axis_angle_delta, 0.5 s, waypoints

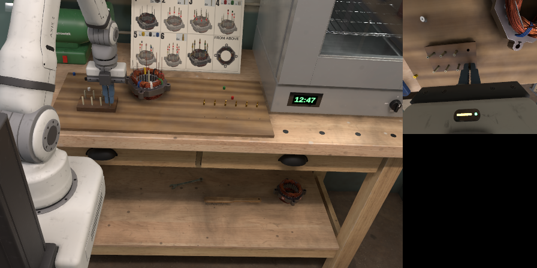R 479 -82 56, 0 0 -100, 2 -100 0, 4. Base. Camera -548 -306 767, 77 -6 -63, -1 -100 7

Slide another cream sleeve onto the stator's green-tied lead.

position: 1.1 -1.8 6.5; gripper: 0.0
base: 0.0 0.0 0.0
